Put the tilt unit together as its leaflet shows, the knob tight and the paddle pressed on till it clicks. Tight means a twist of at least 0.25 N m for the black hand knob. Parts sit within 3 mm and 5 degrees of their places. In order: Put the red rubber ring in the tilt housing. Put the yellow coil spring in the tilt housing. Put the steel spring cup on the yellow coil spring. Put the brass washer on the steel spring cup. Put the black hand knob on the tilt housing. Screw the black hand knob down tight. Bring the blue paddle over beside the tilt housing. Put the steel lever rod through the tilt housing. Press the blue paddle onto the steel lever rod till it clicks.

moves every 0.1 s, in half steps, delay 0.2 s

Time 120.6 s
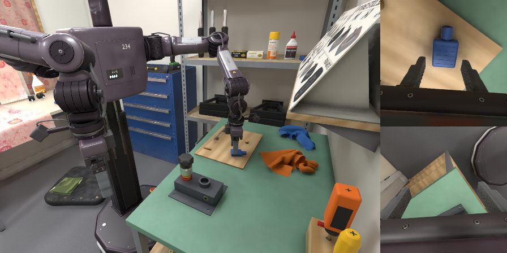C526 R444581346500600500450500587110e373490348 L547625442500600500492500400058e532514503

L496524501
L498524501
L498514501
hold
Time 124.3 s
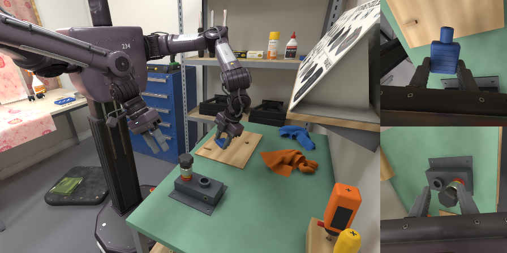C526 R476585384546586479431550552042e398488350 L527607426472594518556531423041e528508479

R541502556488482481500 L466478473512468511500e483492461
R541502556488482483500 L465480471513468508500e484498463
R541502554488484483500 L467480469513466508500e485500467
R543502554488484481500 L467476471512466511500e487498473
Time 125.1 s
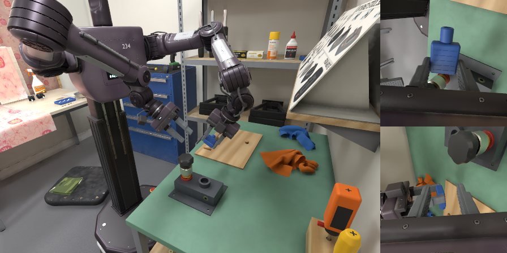C526 R496586408573565481438576522042e426493362 L514597413450585516579552466041e523504467

R518500530493492492500 L483488487506484504500
R509500516
R501498504499498498500 L494498500500498500500
R496498501
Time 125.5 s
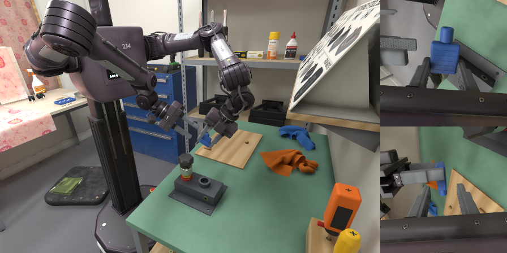C526 R502587416580558482444582512042e435496369 L510594409444582512580557482041e522505466

hold
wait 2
L496500501
L494500502
hold
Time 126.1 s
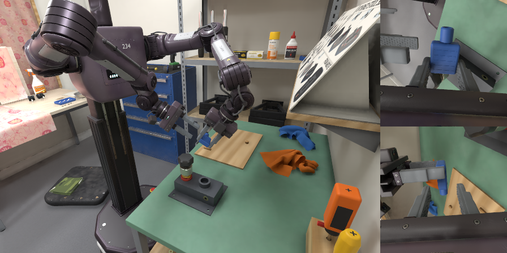C526 R503587416580557483444582512042e435496369 L510594409444582512580557482041e523505467

hold
hold
R513506500
R529516499
R540524500499500498500
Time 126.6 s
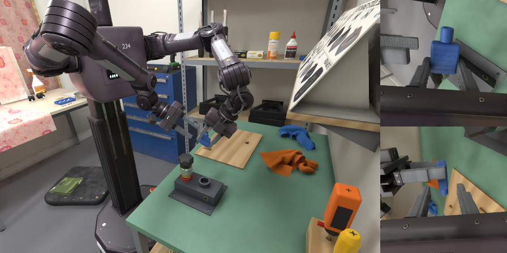C526 R503587416580557483444582512042e435496369 L510594409444582512580557482041e523505467

R541526497
R534522495
R523514495
R510506497
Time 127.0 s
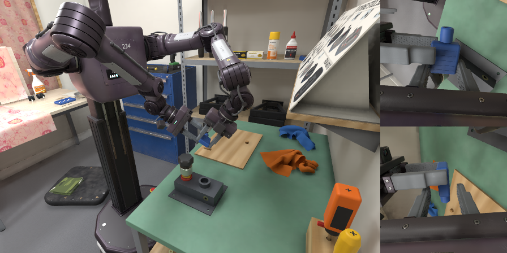C526 R511592416580557482445582512042e439497373 L510594409444582512580557482041e523505467

hold
hold
R496498501500500500460
R498498501500500500460
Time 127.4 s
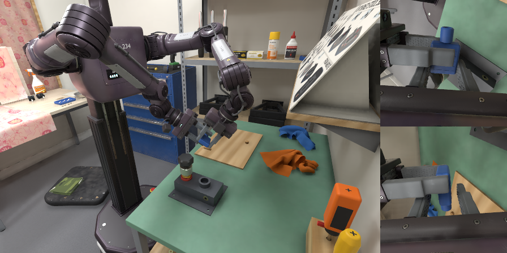C526 R514594415581557483445582512042e440498374 L510594409444582512580557482041e523505467

R498498501500500500460
R498498501500500500463
hold
hold
hold
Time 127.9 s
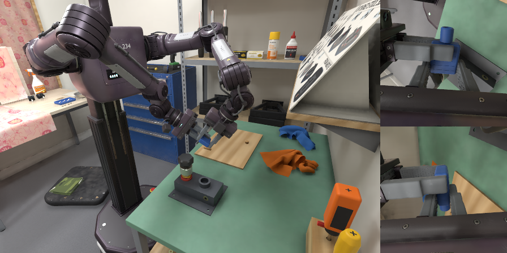C526 R514594415580557483444582512018e440498374 L510594409444582512580557482041e523505467

hold
hold
hold
L494500502500500500517
hold
hold
R498498501
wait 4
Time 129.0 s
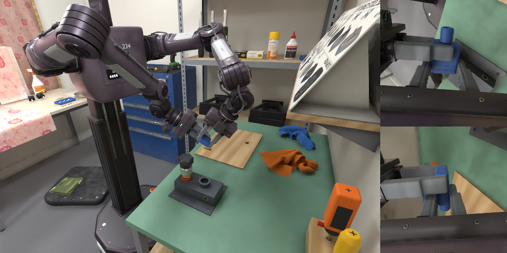C526 R514594415580557483444582512017e440498374 L510594409444582512580557482043e523505467

hold
hold
L508484499e492486488
L520472504499500498476e488470489
L528472520498502494500
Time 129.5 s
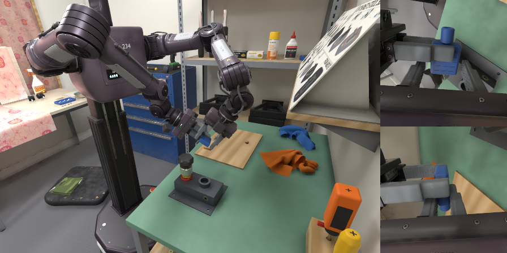C526 R515594415580557483444582512017e440498374 L510594409444582512580557482058e523505467

L531482543496506489500
L534504573494510483500
L538528605495514478500
L546544628498516475500e524486593
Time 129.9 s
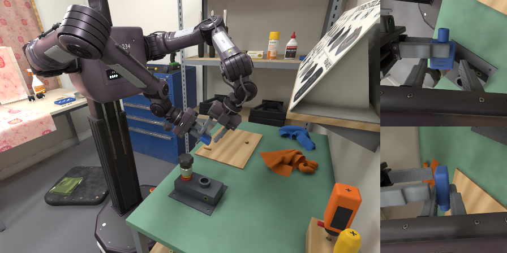C526 R515594418581557484444582511018e440498375 L515589412449585509583552478045e524499471

R496498501502500499500 L495498497500502500500
R495498497
L496498499499508498504
hold
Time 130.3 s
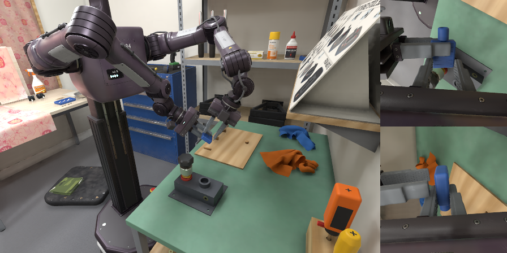C526 R516595422580558487442581508017e442498377 L516589415451587505584549478034e527499479

L496498501
L500494500
L507478496500500500503
L515466495500502500496
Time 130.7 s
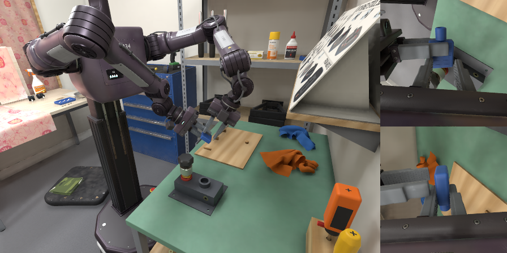C526 R516594421580558487443581509017e442498377 L516589415452587507584548475037e526498478

L522464510499504496500
R494496500 L524476530497504490500
R487490498 L522504560495508485500
R479488488501502504500 L518530582496510482500e514492569
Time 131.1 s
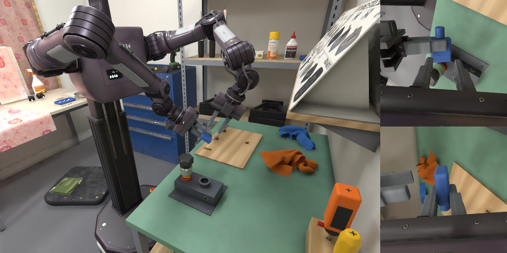C526 R516594421580558487443581509017e442498377 L521583416454588507585546473034e525494478

R482494464502506512500 L521542592496512480500
R488502437504508520500 L521546592496512480500
R496508415506510525500 L521548590494512481500e510524583
R501512405507512527500 L521548590493512479500e505530587
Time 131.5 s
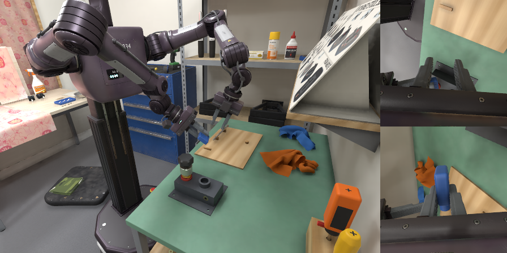C526 R513593416576563486438578512017e439496374 L526590434467594506588533465034e528492494

R501518405507512527500 L519546593495512478500e500538590
R501518405507512527500 L518542595496512480500e492540593
R501516405507512529500 L516542594496512480500e484544593
R498514408507512529500e482522476 L515544592495512478500e474548595
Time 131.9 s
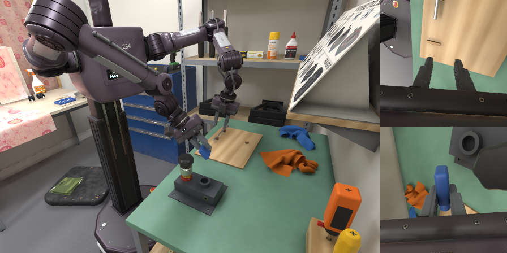C526 R513597395560578483425563521017e431493366 L531600454482598504588518456034e529499514

R487514414509512529500e483530474 L517542591496510480500e463550594
R472516419511512528500e485524480 L518538587495508485500e457548588
R463516424511512528500e486528482 L516532581496506489500e459536574
R456518428513514527500e491526486 L513530572e463524554
